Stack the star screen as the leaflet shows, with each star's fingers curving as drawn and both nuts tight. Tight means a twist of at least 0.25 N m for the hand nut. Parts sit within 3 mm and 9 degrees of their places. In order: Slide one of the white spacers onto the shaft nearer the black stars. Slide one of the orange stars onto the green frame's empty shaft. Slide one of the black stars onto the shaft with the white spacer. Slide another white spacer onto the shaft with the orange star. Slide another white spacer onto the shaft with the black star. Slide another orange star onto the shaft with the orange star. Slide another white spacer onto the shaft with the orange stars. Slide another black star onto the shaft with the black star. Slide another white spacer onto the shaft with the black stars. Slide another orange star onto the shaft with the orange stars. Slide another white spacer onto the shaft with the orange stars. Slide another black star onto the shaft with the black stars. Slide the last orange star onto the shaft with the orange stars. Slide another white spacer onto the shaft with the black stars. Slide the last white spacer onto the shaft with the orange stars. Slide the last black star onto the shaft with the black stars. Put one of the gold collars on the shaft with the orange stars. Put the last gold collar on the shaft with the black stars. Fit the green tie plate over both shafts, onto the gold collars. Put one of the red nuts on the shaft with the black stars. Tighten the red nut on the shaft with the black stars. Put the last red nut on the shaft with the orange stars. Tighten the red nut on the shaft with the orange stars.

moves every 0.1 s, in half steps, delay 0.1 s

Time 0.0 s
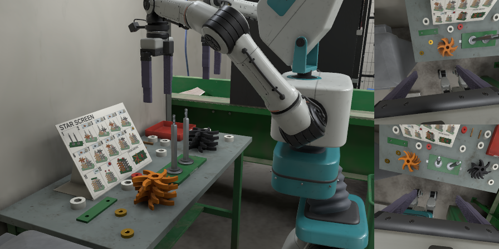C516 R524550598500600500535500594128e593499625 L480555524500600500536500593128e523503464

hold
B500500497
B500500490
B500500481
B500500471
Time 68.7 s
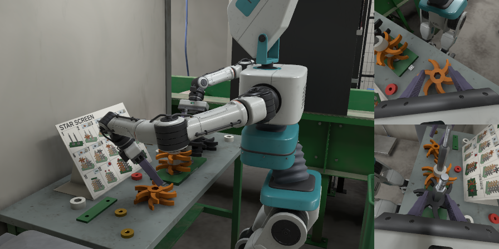C516 R499624634477582448409500541055e575557714 L476635553554582519534500406076e492572486

hold
hold
R505490508
R513472522500498500500
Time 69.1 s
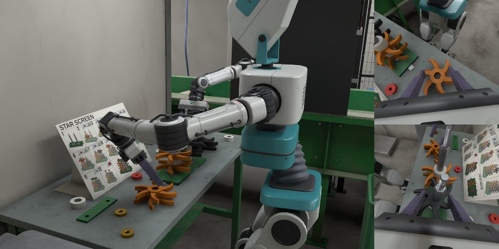C516 R499624634477582448409500541074e575557714 L476635553554582519534500406076e492572486

R529468543500496500500e550492514
R547482570500492500500e575498517
R558494587500490500500
R563502591501490498500
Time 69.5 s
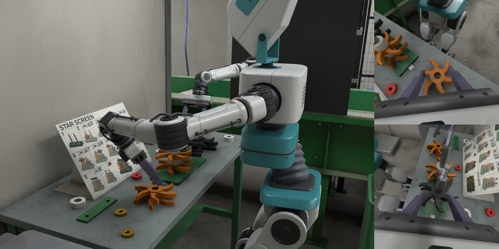C516 R505619644478582447407499538074e586556716 L476635553554582520534500406076e492571486

R563504591501492498500
R561508590500492500500
R561512590500490500500
R560514592501490498500
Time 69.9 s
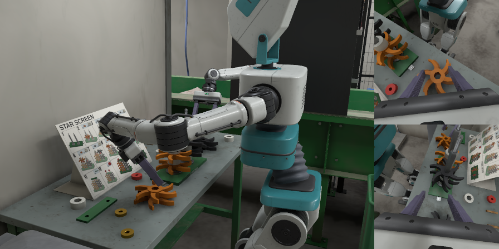C516 R519619664481582446405499532074e605559718 L476635553554582520534500406076e492572486

R560516592501490498500
R561518590501490498500
R561522590501490498500
R561524590501490498500
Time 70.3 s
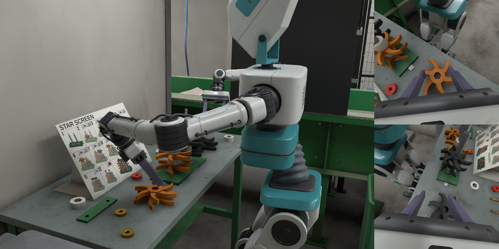C516 R533623685485582444403499524074e617562716 L476635553554582520534500406076e492572486

R561528590503492499500
R557530589503492499500
R558538587501490498500
R555544584501490498500
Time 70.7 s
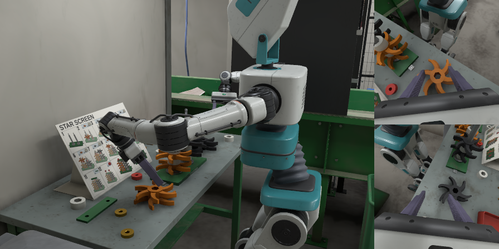C516 R546628705489582443402499518074e622562714 L476635553554582520534500406076e492572486

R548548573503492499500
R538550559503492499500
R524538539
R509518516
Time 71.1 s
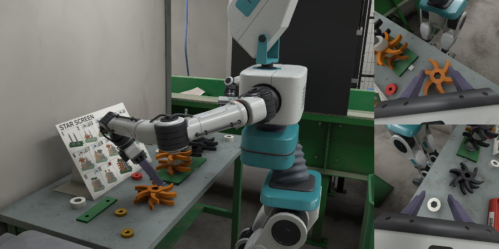C516 R557638721493582443401499511074e619563715 L476635553554582520534500406076e492572486

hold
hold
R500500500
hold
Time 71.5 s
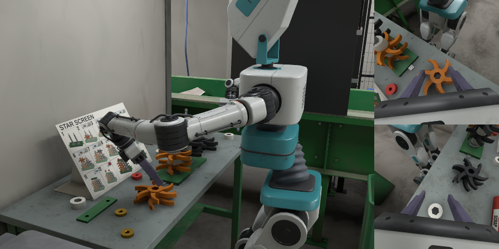C516 R558641723494582443401500511074e618564716 L476635553554582520534500406076e492572486

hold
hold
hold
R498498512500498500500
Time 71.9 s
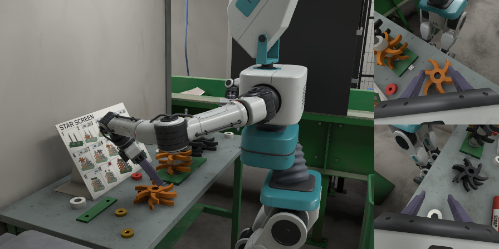C516 R558641723494582443401500511074e618564716 L476635553554582519534500406076e492572486

R498498523500496500500
R497500526500496500500
R498502523500496500500
R498502512
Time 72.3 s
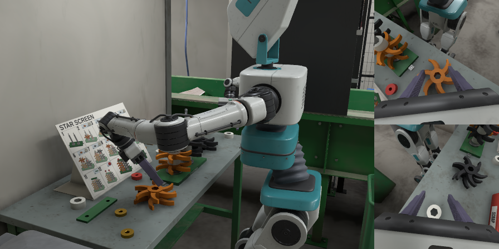C516 R557640727495582443400500508074e614564716 L476635553554582519534500406076e492572486

R501502504
hold
R500500500
R499500502
R501496520
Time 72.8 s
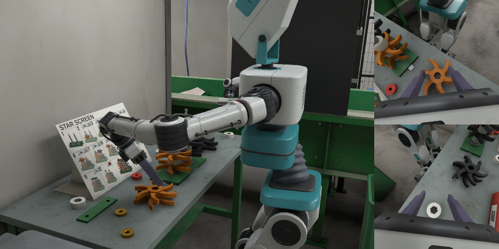C516 R557641728496582443400500507074e612564717 L476635553554582519534500406076e492572486

R504494536500498500500
R504500542
R501506539500498500500
R500504523
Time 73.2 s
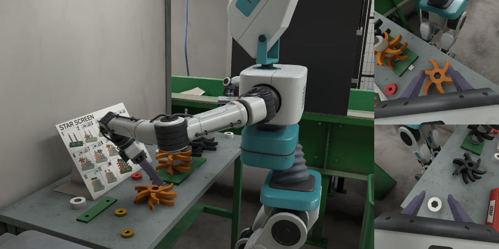C516 R558640735496582443400500507074e607565717 L476635553554582519534500406076e492572486

hold
hold
hold
R502526501501498498500
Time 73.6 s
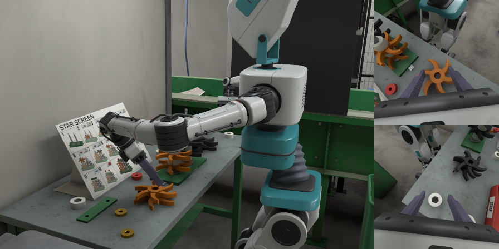C516 R558641738496582443400500506074e603566718 L476635553554582519534500406076e492572486

R502550501501496498500
R500550500
R499536502
R502524501
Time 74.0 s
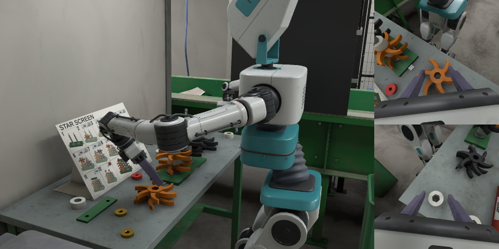C516 R558649738498582443400500504074e599569717 L476635553554582519534500406076e492572486

R500516500
R499508502
R499502502
R500500500
